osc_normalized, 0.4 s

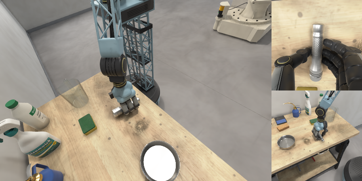R 415 558 24, 0 0 -100, 11 99 0, 27, tips 0 -26 176, 30 25 178, 0 24 178, -30 26 178. Camera 558 922 581, -33 -56 -76, -77 63 -13

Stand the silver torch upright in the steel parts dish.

[0.000, 0.000, 0.000, 0.000, 0.000, 0.000, 0.86, 0.000, 0.008, -0.004, 0.000, -0.002, -0.001, 0.000, -0.004, -0.001, 0.000, -0.022, 0.000]
